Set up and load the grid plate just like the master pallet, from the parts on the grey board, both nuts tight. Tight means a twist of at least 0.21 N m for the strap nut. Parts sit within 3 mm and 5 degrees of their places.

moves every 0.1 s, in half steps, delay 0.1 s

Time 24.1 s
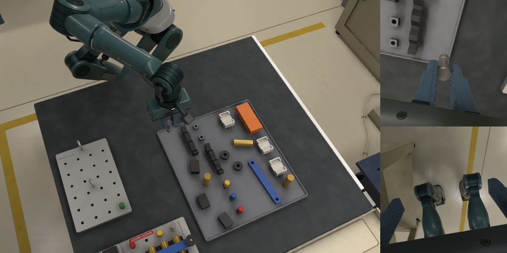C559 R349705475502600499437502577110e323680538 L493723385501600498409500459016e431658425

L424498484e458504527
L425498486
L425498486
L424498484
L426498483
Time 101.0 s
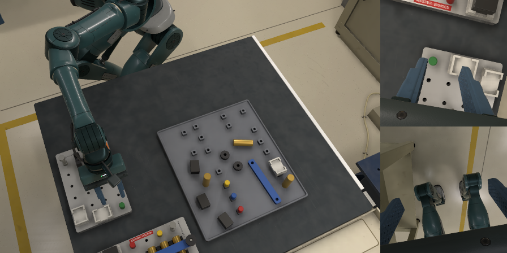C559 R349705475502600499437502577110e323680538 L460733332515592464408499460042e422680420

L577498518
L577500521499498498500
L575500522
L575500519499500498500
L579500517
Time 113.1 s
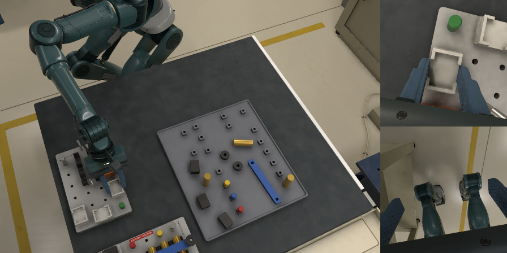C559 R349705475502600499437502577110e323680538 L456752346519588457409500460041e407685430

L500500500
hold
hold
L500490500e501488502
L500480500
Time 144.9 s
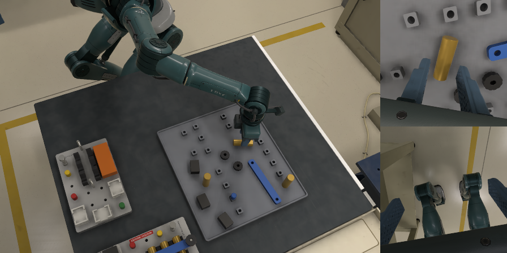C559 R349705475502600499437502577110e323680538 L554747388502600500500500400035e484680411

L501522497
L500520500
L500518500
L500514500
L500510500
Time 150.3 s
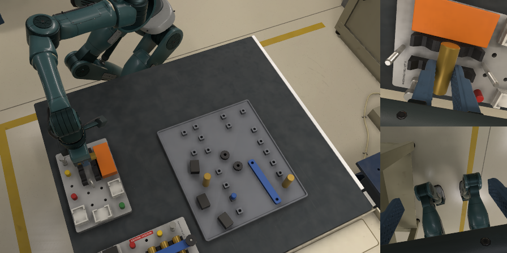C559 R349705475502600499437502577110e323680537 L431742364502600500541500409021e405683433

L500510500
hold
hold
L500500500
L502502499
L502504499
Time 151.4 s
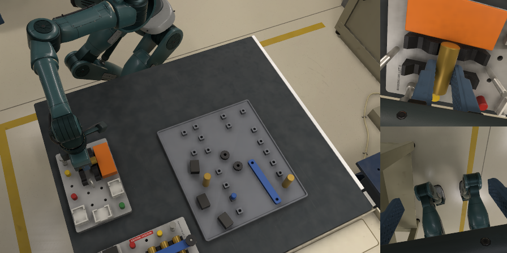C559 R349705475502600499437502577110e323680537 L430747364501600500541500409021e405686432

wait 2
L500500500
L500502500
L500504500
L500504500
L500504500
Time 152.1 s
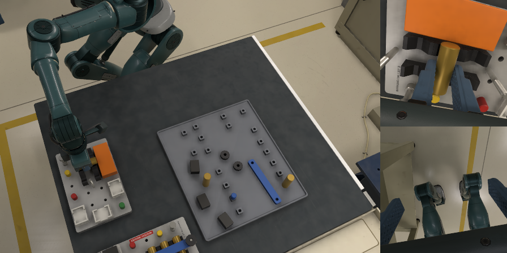C559 R349705475502600499437502577110e323680537 L430748363501600500541500409021e405686432

L500504500
hold
L500504500
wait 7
L500500500
hold
hold
hold
L500500500500500500514
L500500500500500500506
hold
hold
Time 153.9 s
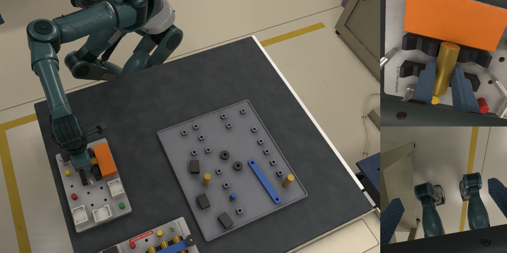C559 R349705475502600499437502577110e323680537 L430748363501600500541500409021e405687432

hold
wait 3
L500494500
L503484501
L502466499
L503450498
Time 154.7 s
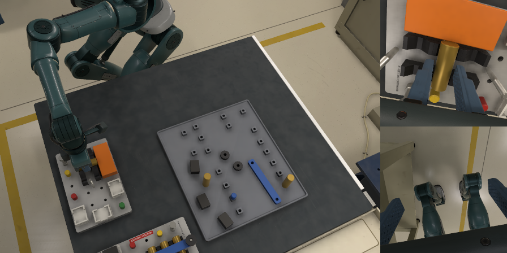C559 R349705475502600499437502577110e323680537 L431747363502600500541500409027e405686432

L514440500
L526440500501502497500
L531460500497512492500
L533484500493524485500
L542498500494530483500
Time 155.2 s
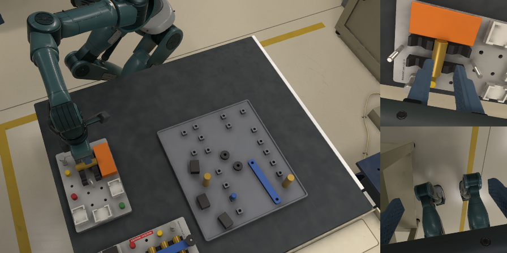C559 R349705475502600499437502577110e323680537 L435733363504600499537498407027e407680433

L556500498493530481500
L560500498493528481500
L560500498494528483500
L560500498494528483500
L560500498491528482500
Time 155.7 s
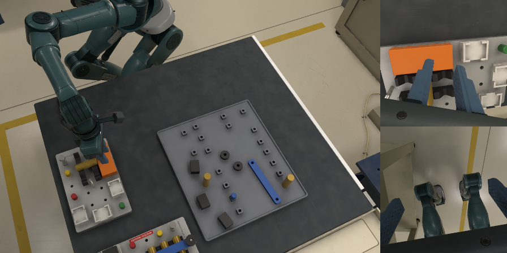C559 R349705475502600499437502577110e323680537 L450733363519598490509488401027e405681434

L557498497491528482500
L559498496494528483500
L559498496494528483500e503492498
L556498496493528481500
L556498496493528481500
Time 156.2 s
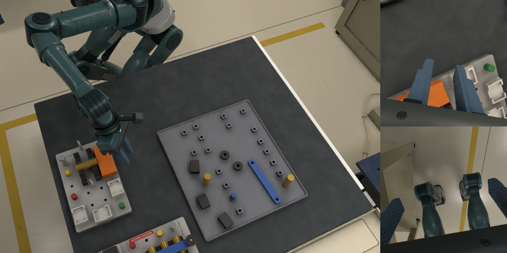C559 R349705475502600499437502577110e323680537 L467732363530592477480482404027e405681434

L558500494492530484500
L560498493492530484500
L558498494493528481500
L556500496493528481500
L554498497492528484500
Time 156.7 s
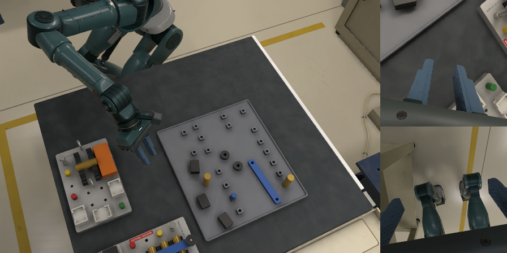C559 R349705475502600499437502577110e323680538 L483732362537585462452482414027e408678432

L556496498492528484500
L556498496494530483500e533470484
L556498496494530483500
L556496498493528481500
L554496497493528481500
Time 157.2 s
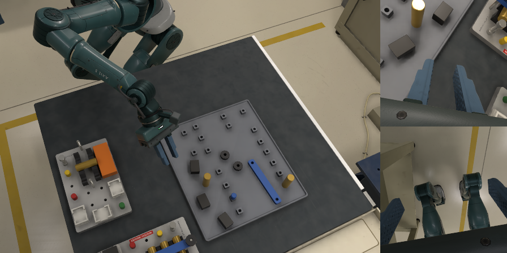C559 R349705475502600499437502577110e323680538 L498732361537576446428486432027e416672428

L553498495493530481500
L545500496494530483500
L536502497494528483500
L537512496493522485500e533524470
L543526494495514492500
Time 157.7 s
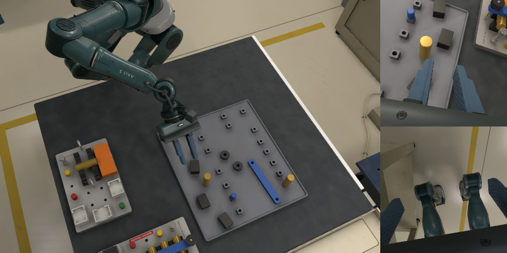C559 R349705475502600499437502577110e323680537 L511731360533566432411496454027e424675420

L538538493498508497500
L527542495
L515536498
L509526499
L504512500
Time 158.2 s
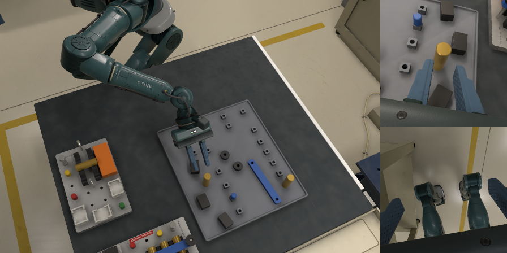C559 R349705475502600499437502577110e323680538 L520740359530563429408499460027e433682413

hold
hold
L502502499500500500510
L501504497
L503508493
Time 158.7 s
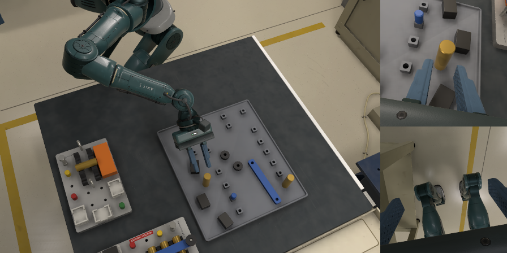C559 R349705475502600499437502577110e323680538 L521742358530563429408499460033e434684413

L504510491
L505512490
L506512487
L505512485
L506514487
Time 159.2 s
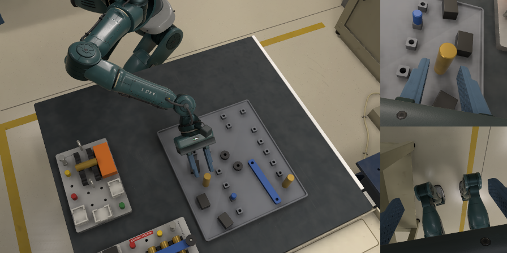C559 R349705475502600499437502577110e323680537 L522745355530563429408499460037e435686411

L506514487e511504495
L506514487
L506512487
L505510490
L503508493
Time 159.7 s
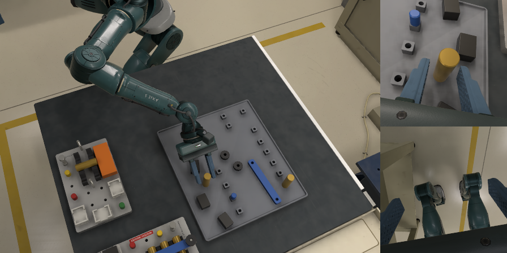C559 R349705475502600499437502577110e323680537 L524749352530563429408499460037e438688410

L502504496
L501502497
hold
L500500500
hold
L500500500500500500463
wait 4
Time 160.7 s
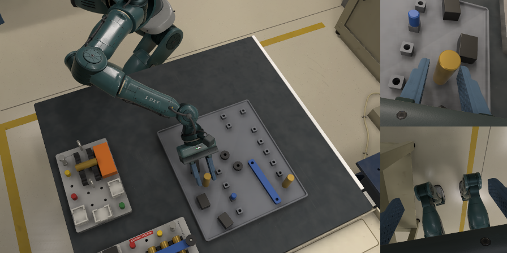C559 R349705475502600499437502577110e323680537 L524750351530563429408499460037e439689410

hold
hold
hold
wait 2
L499490503
L499480503
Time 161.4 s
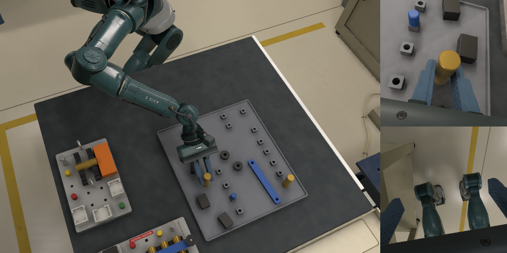C559 R349705475502600499437502577110e323680537 L524750351530563429408499460021e439689410

L497462507
L492450510e487466513
L478452509502496503500
L467462511504492510500
L469478510505488516500
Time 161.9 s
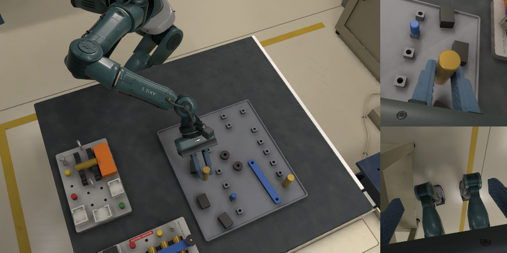C559 R349705475502600499437502577110e323681537 L522740353530564430409498459021e436682412

L476492510509482522500
L471498511511480526500
L464498513510480524500
L458496517510482524500e490466518
L458496517510480524500
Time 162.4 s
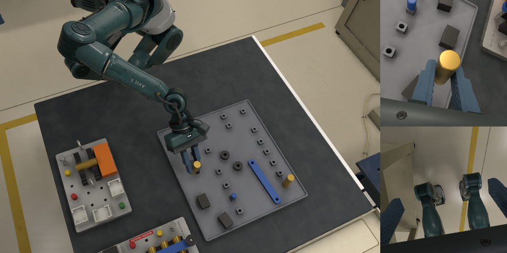C559 R349705475502600499437502577110e323681537 L513738356527575440418485445021e433672417

L458498517510480527500
L456500516510480527500
L455498514511480526500
L456498513510482524500
L457498515510482524500
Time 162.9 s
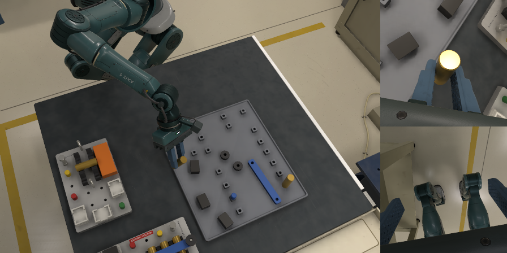C559 R349705475502600499437502577110e323680537 L501737360517586452436473429021e429666421

L454498517510480527500
L454498517510480527500
L455498514511480526500
L456496513511480526500
L456494513510482524500
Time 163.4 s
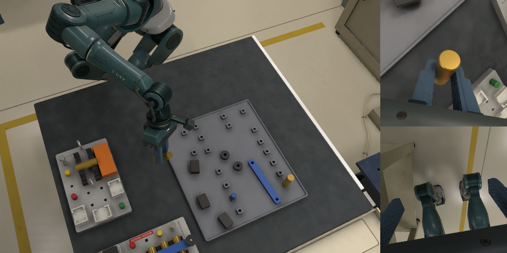C559 R349705475502600499437502577110e323680537 L488737364504592462458467416021e427664424

L456494513509482525500
L455496514510480527500
L455496514511480526500
L455496514511482526500
L454496513510482524500
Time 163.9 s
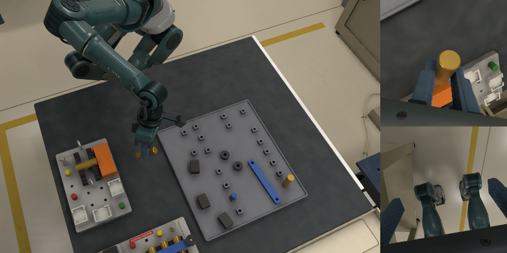C559 R349705475502600499437502577110e323680537 L476736368487595470482468407021e427661426

L455496511509480525500
L455494511510480527500
L455492514511480526500
L455492514511482526500
L454492513510482527500
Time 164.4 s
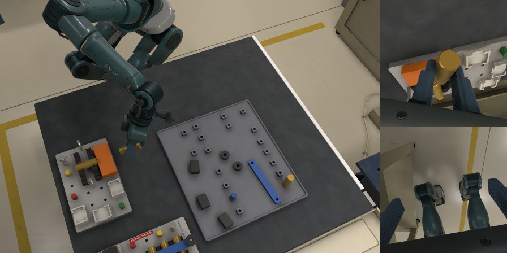C559 R349705475502600499437502577110e323680537 L463735371469592475507476403021e427658428

L455492511509480525500
L458492512510480524500
L460492511511480526500
L461494510511482526500
L464496506510482524500e513486506
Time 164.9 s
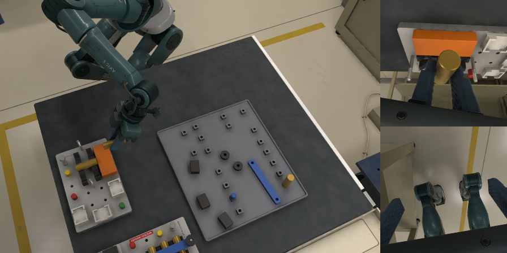C559 R349705475502600499437502577110e323680538 L451733374452584476530489405021e427655431

L462498503508484521500
L448504500504490514500
L430510494
L423516487
L428524483
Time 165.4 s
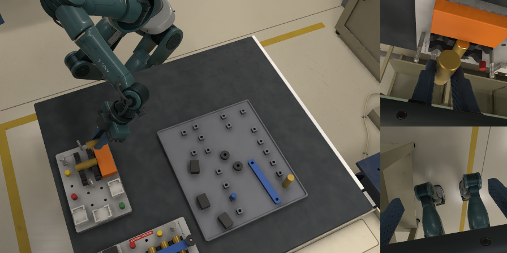C559 R349705475502600499437502577110e323680537 L437734374442578474541500409021e425654434

L450534489
L475542494
L492536498
L500526500
hold
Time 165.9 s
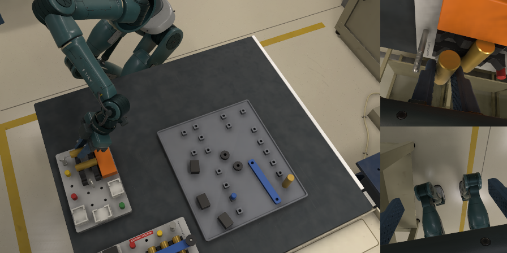C559 R349705475502600499437502577110e323680537 L425743371442578474541500409021e419659433

hold
L500498500
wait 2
L500500500
hold
L502504499
L503506501
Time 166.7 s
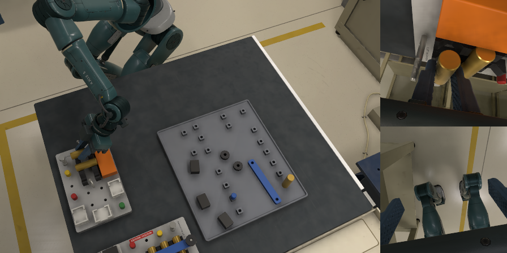C559 R349705475502600499437502577110e323680537 L426745371443578474541500409021e419660432

L501506502
L501504502
L501506502
L501506502
L500506500
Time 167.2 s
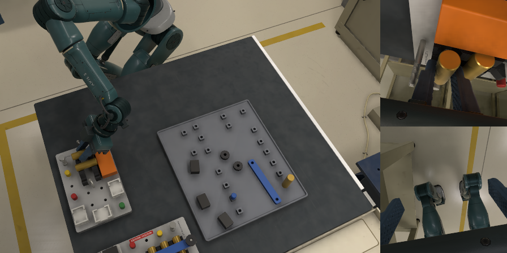C559 R349705475502600499437502577110e323680537 L426747371443578474541500409021e419661432

L500506500
L500506500
L500504500
L500502500
hold
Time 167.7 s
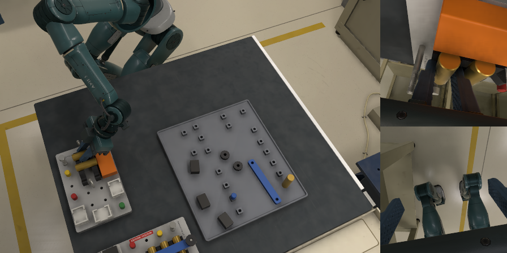C559 R349705475502600499437502577110e323680537 L426748371443578474541500409021e419662431

hold
hold
L500500500
hold
hold
L501500502
hold
hold
L501500502
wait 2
L501500502502500499515
L501500502502500499505
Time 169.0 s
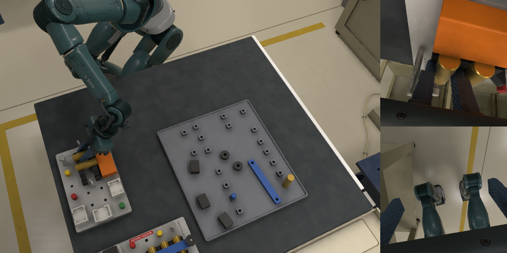C559 R349705475502600499437502577110e323680537 L426749371443578474541500409021e419662431

hold
hold
hold
hold
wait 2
L502492499
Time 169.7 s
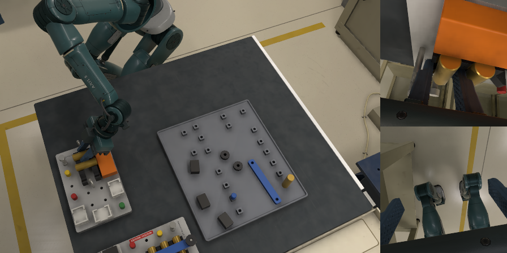C559 R349705475502600499437502577110e323680537 L426749372443578475541501409026e419662431

L506480501
L509466504
L515458505
L531446504
L544444503499502498500
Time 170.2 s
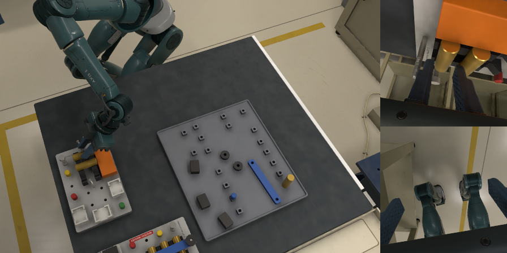C559 R349705475502600499437502577110e323680537 L428742372443578475541500409026e420659433

L549460503497506492500
L548480498494512483500
L559496496492516476500
L571502493493518474500
L578504493493518474500
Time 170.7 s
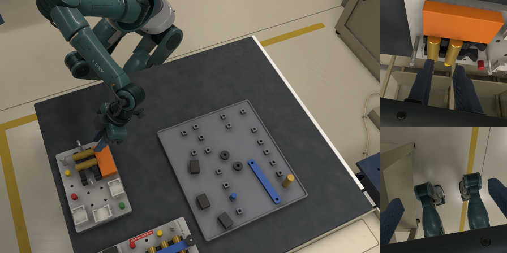C559 R349705475502600499437502577110e323680537 L442733373450583476533493406026e423656433

L580502492490518473500e519504481
L582502491490518473500
L584504490492518472500
L583504493492518472500
L582500496490518473500
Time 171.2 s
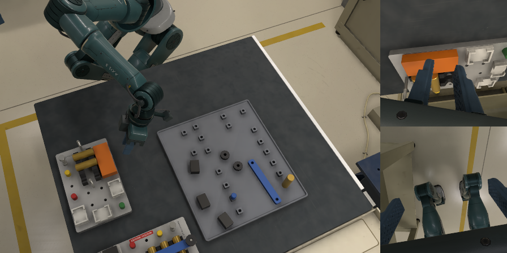C559 R349705475502600499437502577110e323680538 L464734371469592477513480403026e428658428

L582498496490518473500
L583500493492518472500
L582500491492516472500
L582498491492516472500
L582498491491518475500
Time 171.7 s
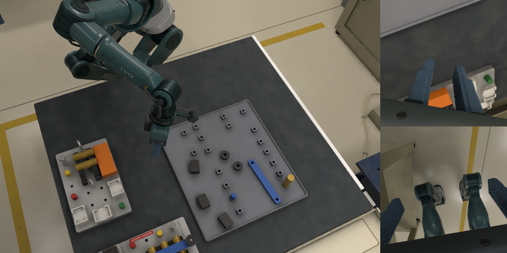C559 R349705475502600499437502577110e323680538 L487734370489596473490472405026e434661423

L585500492491518475500
L585498492490518473500
L584496490492518472500
L584496490492518472500
L584498490490518473500
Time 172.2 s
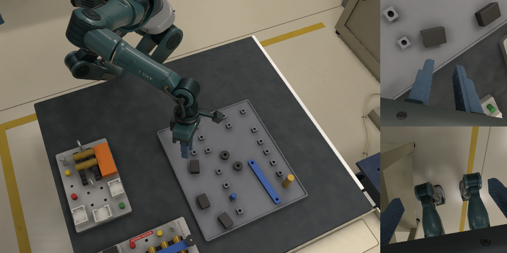C559 R349705475502600499437502577110e323680538 L510734368507594467466471411026e442663418

L584496490490518473500e540500492
L584494490492516472500
L582494491492516472500
L581496490490518473500
L582496491490518473500
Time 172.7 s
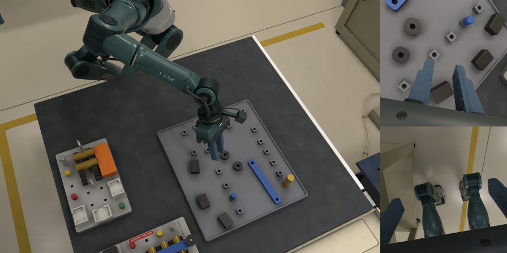C559 R349705475502600499437502577110e323680537 L533733365524587457445476420026e453664415

L582496491490518473500
L581496490492518472500
L579496491492518472500
L577494492490518473500
L573494492490518473500
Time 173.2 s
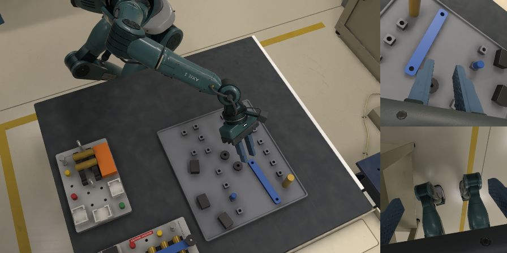C559 R349705475502600499437502577110e323680537 L556732363537576446427487433026e467666414

L559498492491518475500
L549504491492514476500
L549520488495508484500
L553538483
L548544486
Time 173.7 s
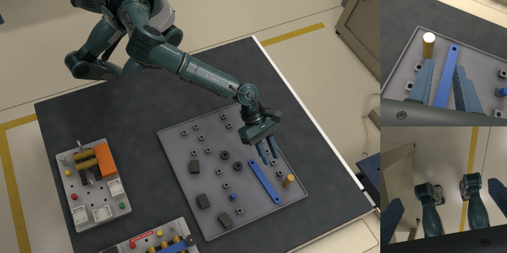C559 R349705475502600499437502577110e323680537 L572733361543563436417500444026e480672413

L536540489
L524530492
L514520496
L506508499
hold
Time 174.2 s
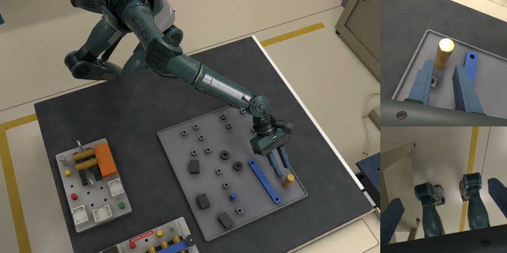C559 R349705475502600499437502577110e323680537 L581742358543563435417500444026e490680414

L500500500
hold
L500500500500500500511
L501502497
L502504496
L506506494
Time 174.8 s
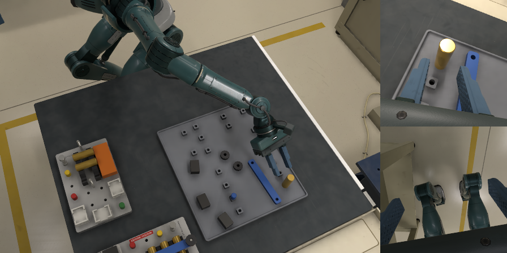C559 R349705475502600499437502577110e323680537 L582743358543563435417500444037e491680414

L506506491
L509510487
L509512485
L509514485
L509512485
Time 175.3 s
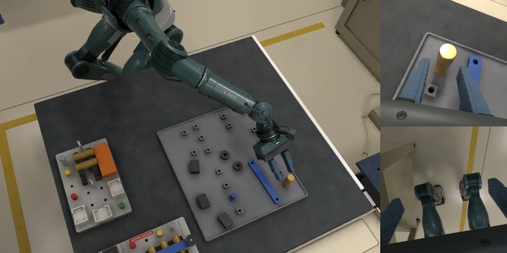C559 R349705475502600499437502577110e323680537 L584745355543563435417500444037e493683414

L510512486
L509512487
L507512489
L505510490
L505506492
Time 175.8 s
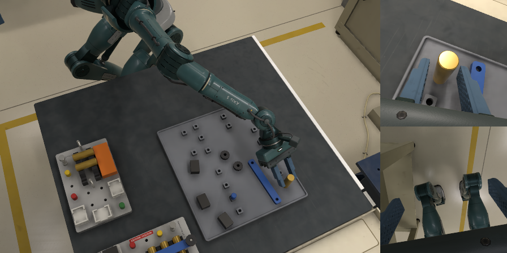C559 R349705475502600499437502577110e323680537 L586748351543563435417500444037e497688415

L504504495
hold
hold
hold
L500500500500500500463
hold
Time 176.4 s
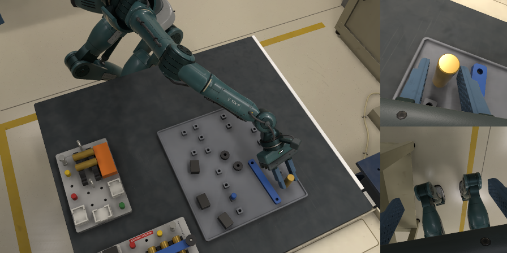C559 R349705475502600499437502577110e323680537 L587749350543563435417500444037e499689416

hold
hold
hold
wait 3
L499490503
L496478505
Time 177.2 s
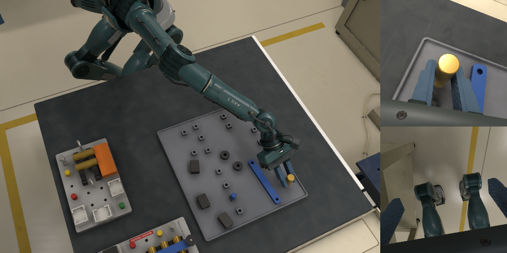C559 R349705475502600499437502577110e323680537 L587749351543563435417500444021e499689416

L490462504
L485450507
L470444509501500502500
L457448510500498504500
L454468510504492514500
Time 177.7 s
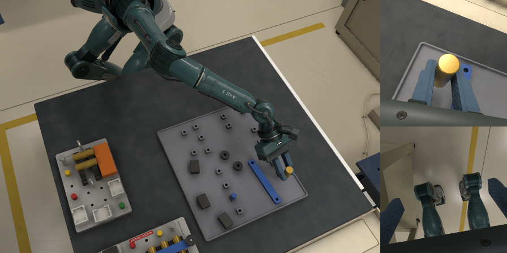C559 R349705475502600499437502577110e323680537 L582738352543564436417499444021e492683414

L456488509508484524500
L448498507509482525500
L430500506510482527500
L423500506510482527500
L425502504508480528500
